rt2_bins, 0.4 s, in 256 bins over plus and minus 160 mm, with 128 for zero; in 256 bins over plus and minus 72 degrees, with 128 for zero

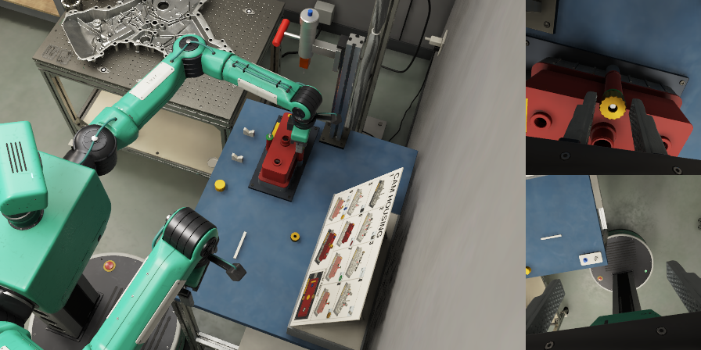R 501 -18 524, 0 0 -100, 0 -100 0, 110. L 540 582 134, 0 -1 -100, 8 -100 1, 36. Base. Camera 747 -351 1672, -16 45 -88, 94 34 1

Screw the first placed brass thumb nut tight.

0 128 128 128 128 128 128 0 128 127 128 128 128 208 171 128 128 128
